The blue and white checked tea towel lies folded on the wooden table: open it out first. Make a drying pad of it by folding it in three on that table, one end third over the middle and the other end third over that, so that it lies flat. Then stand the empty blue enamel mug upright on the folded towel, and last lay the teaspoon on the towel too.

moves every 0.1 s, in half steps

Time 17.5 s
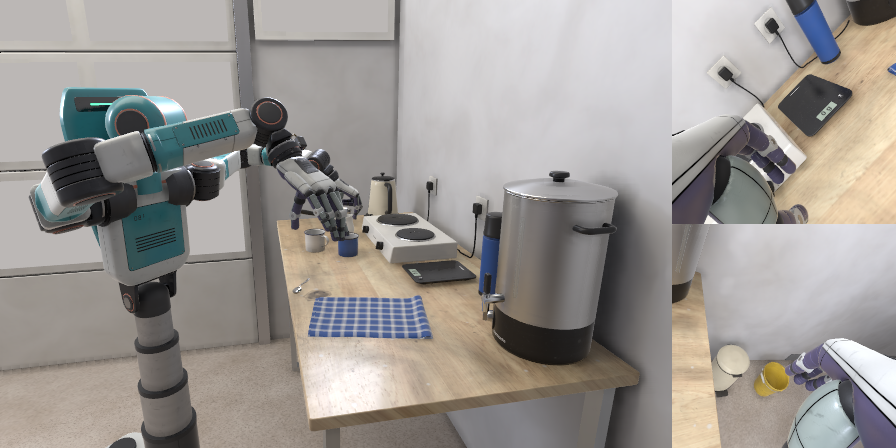C516 R491554445500600500582500442093t515490622i521603619m504605623r487605619l472601598e396524426 L511596622500600500400500500030t515475622i524430623m507430623r491469579l482468570e409544652

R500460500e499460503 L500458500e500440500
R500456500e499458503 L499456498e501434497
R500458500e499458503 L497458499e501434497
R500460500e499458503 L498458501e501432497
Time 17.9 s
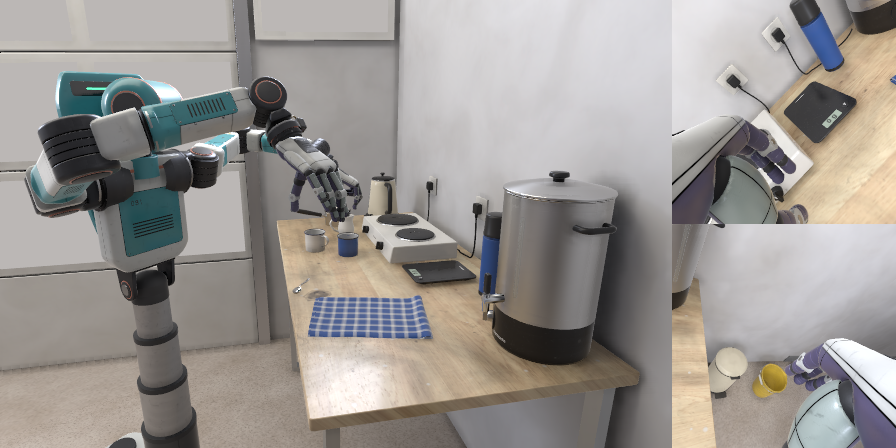C516 R491545445500600500582500442093t515490622i521603619m504605623r487605619l472601598e396515427 L510587622500600500400500500030t515475622i524430623m507430623r491469579l482468570e410530652

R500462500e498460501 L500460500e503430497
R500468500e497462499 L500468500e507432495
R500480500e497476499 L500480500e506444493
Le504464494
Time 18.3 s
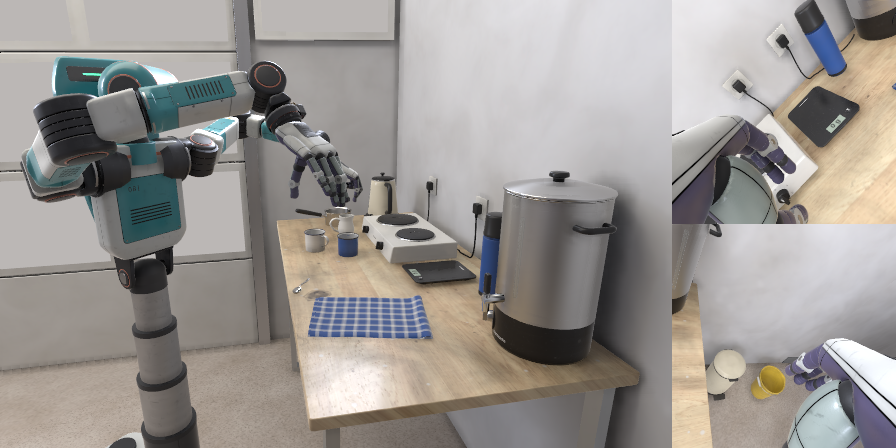C516 R491540445500600500582500442093t515490622i521603619m504605623r487605619l472601598e396507427 L511581622500600500400500500030t515475622i524430623m507430623r491469579l482468570e411515651

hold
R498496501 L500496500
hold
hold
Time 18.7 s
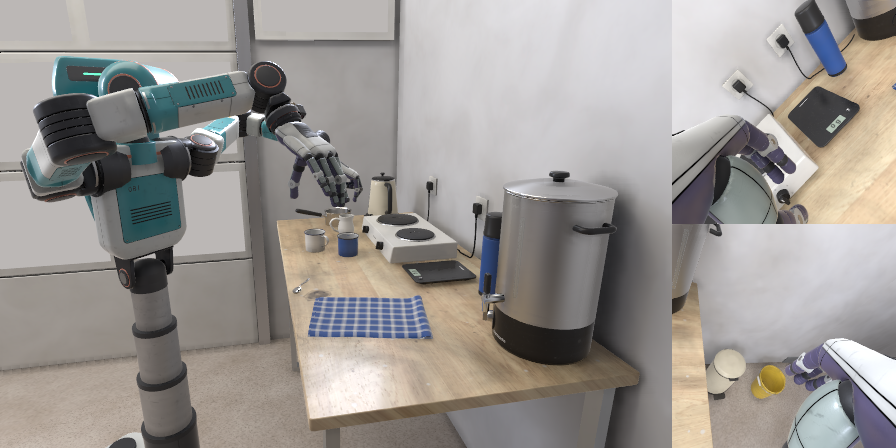C516 R491539445500600500582500442093t515490622i521603619m504605623r487605619l472601598e395507427 L511581622500600500400500500030t515475622i524430623m507430623r491469579l482468570e411514651

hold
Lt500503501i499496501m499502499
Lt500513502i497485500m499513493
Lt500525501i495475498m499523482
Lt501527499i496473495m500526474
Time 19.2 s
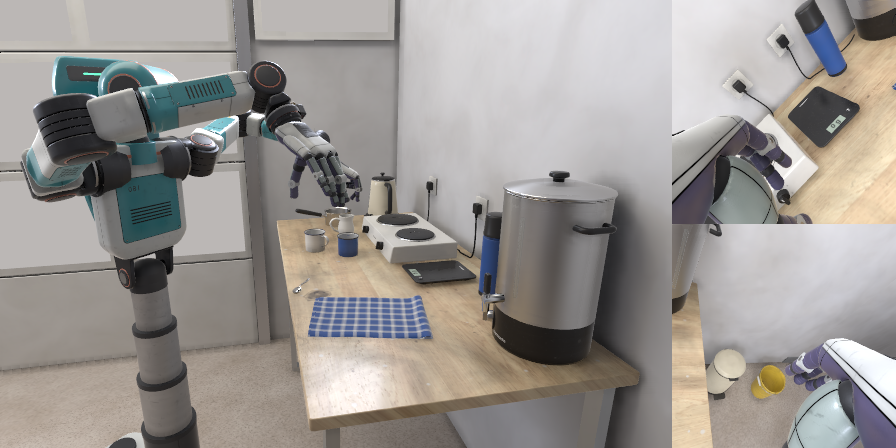C516 R491539445500600500582500442093t515490622i521603619m504605623r487605619l472601598e395507427 L511581622500600500400500500043t515487624i521415623m507444615r491469579l482468570e411514651

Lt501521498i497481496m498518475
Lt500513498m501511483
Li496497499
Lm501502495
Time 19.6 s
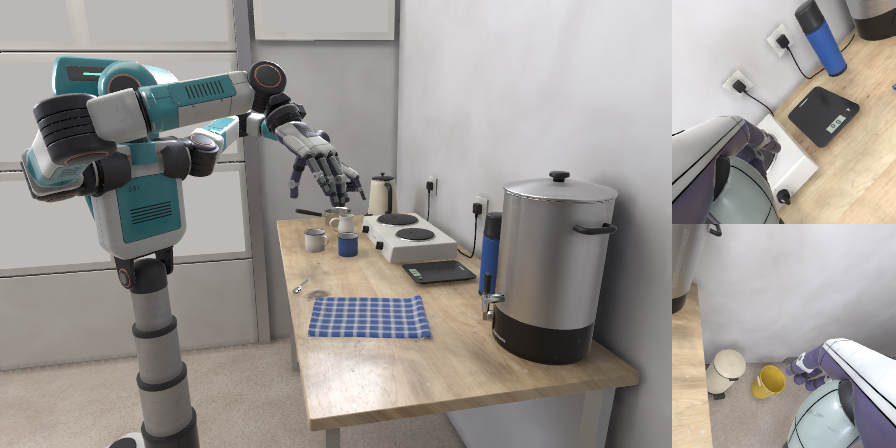C516 R491539445500600500582500442093t515490622i521603619m504605623r487605619l472601598e395507427 L511581622500600500400500500065t515509622i518396619m506463590r491469579l482468570e411514651

L497502497500502500500t500499500i498501500
L483526481501506502500t500495500i499504501
L468556462502512504500t500491500i500507502
L460570452502514504500t500490500i500509503
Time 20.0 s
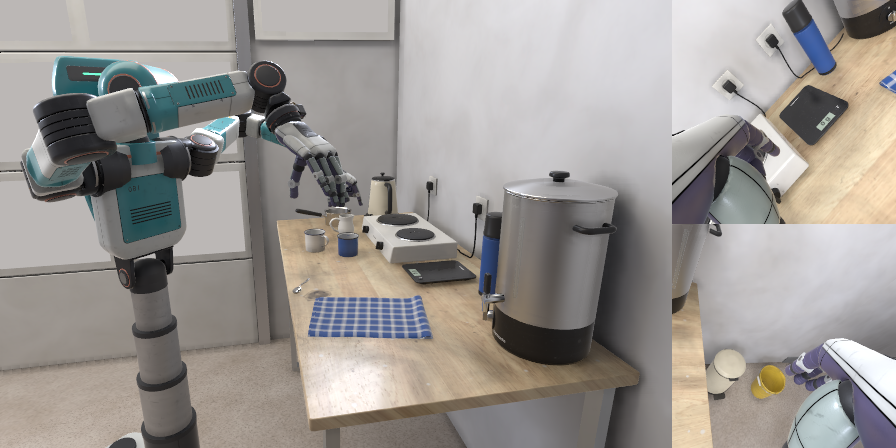C516 R491539445500600500582500442093t515490622i521603619m504605623r487605619l472601598e395507427 L507587618499600501400499505058t515505622i515400620m506463587r491469579l482468570e411514651

L459572450500514504500t500490499i500508502
L459572450500514504500t500490493i500508499
L459572450500514504500t500489487i500509492
L459572450500516504500t500491487i500510487e519530503
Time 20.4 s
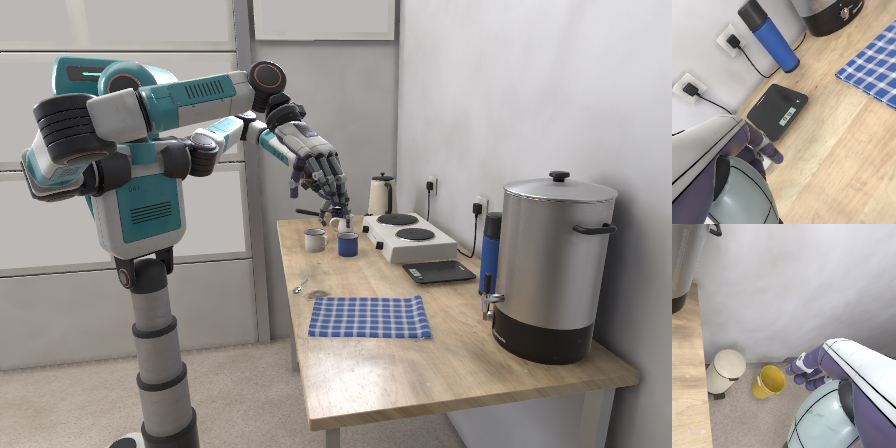C516 R491539445500600500582500442093t515490622i521603619m504605623r487605619l472601598e395507427 L498603607496600501401495515038t515491615i515412619m506463587r491469579l482468570e415517651

L459572450500516504500t501491491i501510486
L456570449500514504500t501491494i501510491
L454568450502512504500t502490496i502510496
L451566452500510500500t501490497i501509498
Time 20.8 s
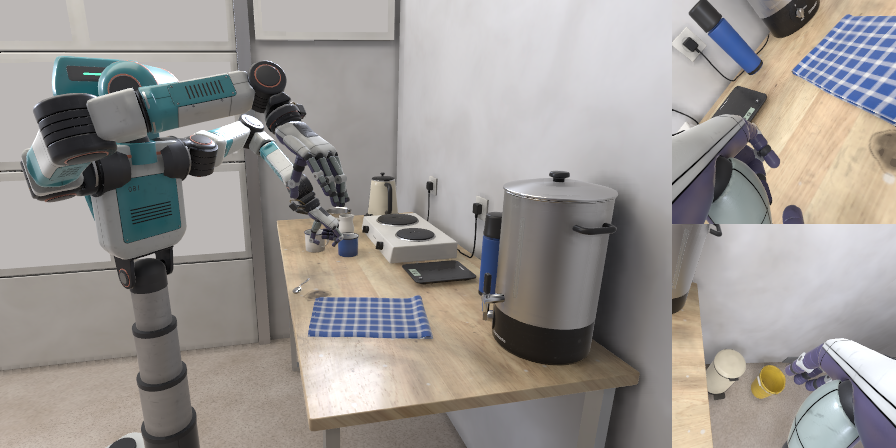C516 R491539445500600500582500442093t515490622i521603619m504605623r487605619l472601598e395507427 L489619596493600503404492526020t517479605i517425606m506463587r491469579l482468570e421524651

L446562451498506496500t501496499
L441560454498502494500t500497500i500505500
L439558455497500493500
L438556453499500492500t500498500e547534484
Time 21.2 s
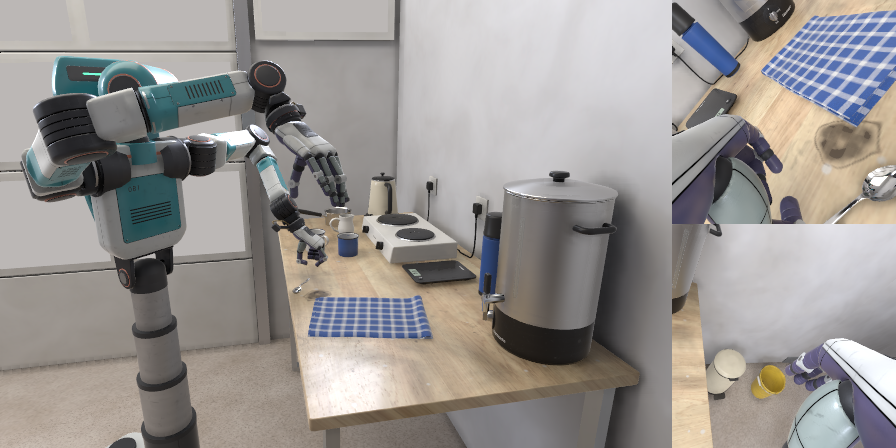C516 R491539445500600500582500442093t515490622i521603619m504605623r487605619l472601598e395507427 L476633585496600501404496529011t517473604i517432605m506463587r491469579l482468570e425534650

L441554454499500492500t500498500e578518468
L461534471t500499499i501504498m500501499r500500498l501500500
L486512489497500499500t500501500i500501500m500501500r500500499l500500501
Lt500499500m500500501
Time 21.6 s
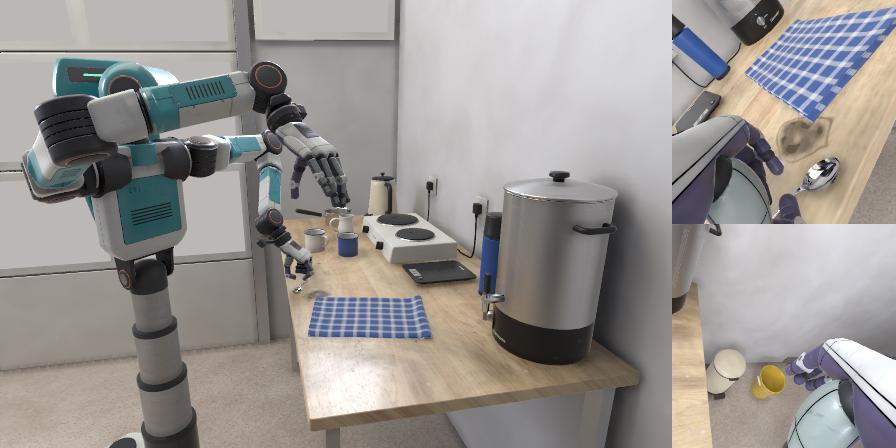C516 R491540444500600500582500442093t515490622i521603619m504605623r487605619l472601598e395508427 L468641578500600500404500529007t517472604i518435605m506464586r491469578l482468570e436537646

Lt500499500m500499501l500500501
Li500499500
L500506500
L499514503
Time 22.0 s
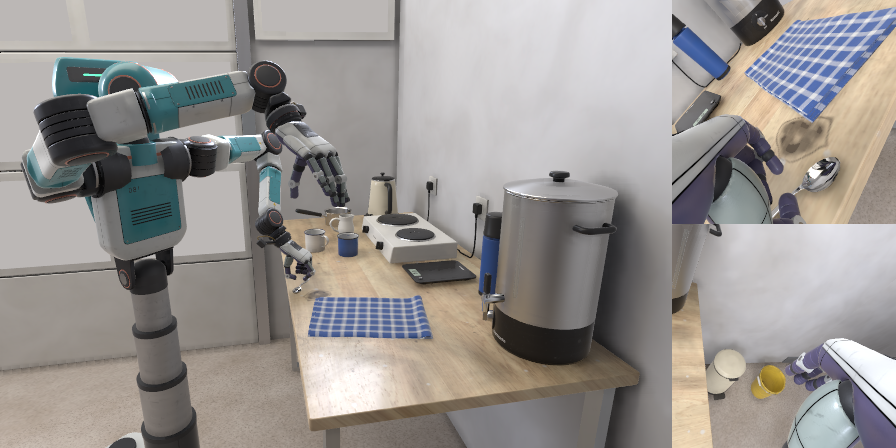C516 R491539444500600500582500442093t515490622i521603619m504605623r487605619l472601598e395508427 L468641579500600500404500529008t517471604i518433605m506464587r491469578l482468570e436537646

L499518503e527502486
L501520502
L501520502
L501520502
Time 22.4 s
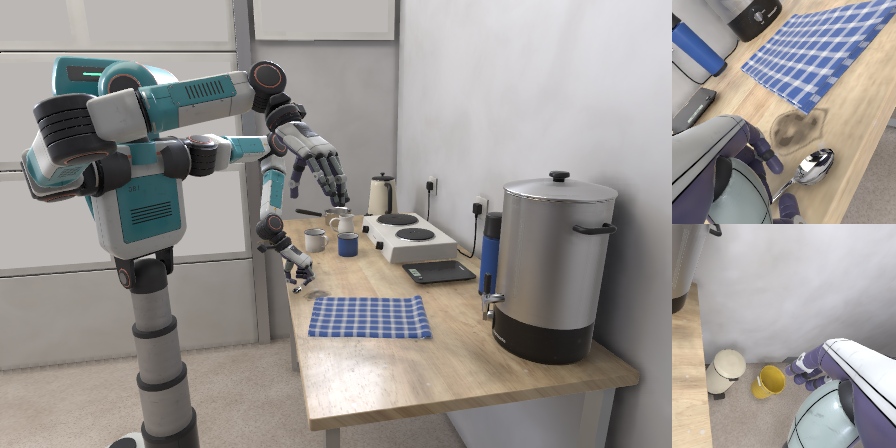C516 R491540444500600500582500442093t515490622i521603619m504605623r487605619l472601598e395507427 L469646579500600500404500529008t517471604i518433605m506463587r491469578l482468570e441538643

L499520503
L498518501
L500512500
hold
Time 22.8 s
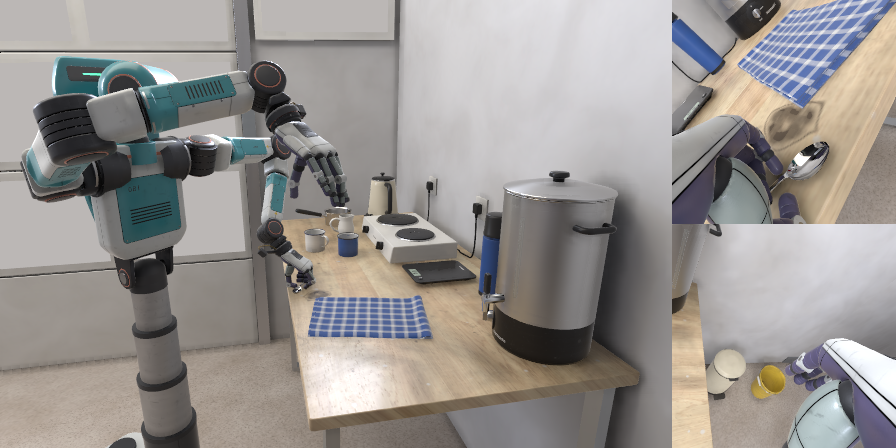C516 R491539444500600500582500442093t515490622i521603619m504605623r487605619l472601598e395507427 L469649579501600500404501529007t517471604i518435604m506463587r491469578l482468570e445539641

L496504502
hold
Lt500499500i499500501
L496502502t500496501i500503501
L496500502t500495500
Li500504500e507498497
